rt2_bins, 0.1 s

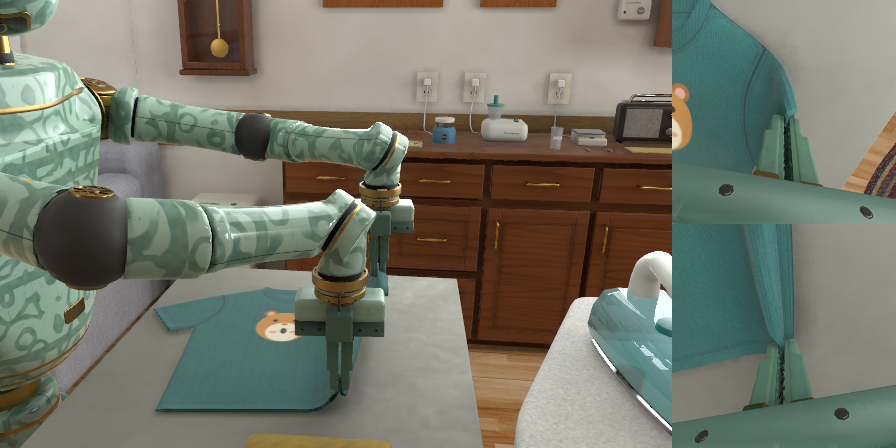R 600 -138 46, 0 -1 -100, 100 8 0, 4. L 635 153 82, 0 1 -100, 99 11 0, 4. Base. Camera 675 -825 487, -11 94 -31, 99 12 0

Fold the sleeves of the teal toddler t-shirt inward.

0 129 128 134 128 127 127 251 128 128 138 128 127 127 250 128 128 128
